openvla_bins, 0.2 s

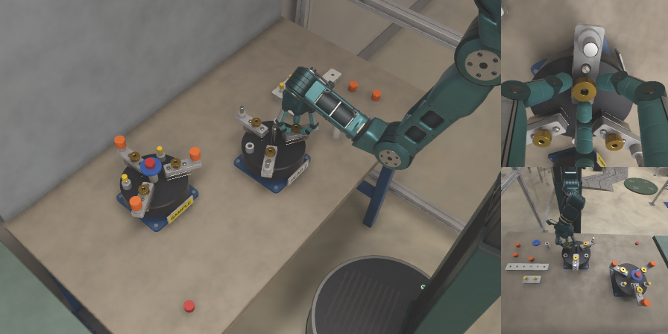R 128 -114 1448, -1 60 80, -10 79 -60, 32, tips 0 -25 152, 21 12 152, -21 12 152. Camera 1221, 1 -60 -80

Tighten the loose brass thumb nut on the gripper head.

128 128 128 128 128 128 52 128 130 128 127 127 128 130 127 128
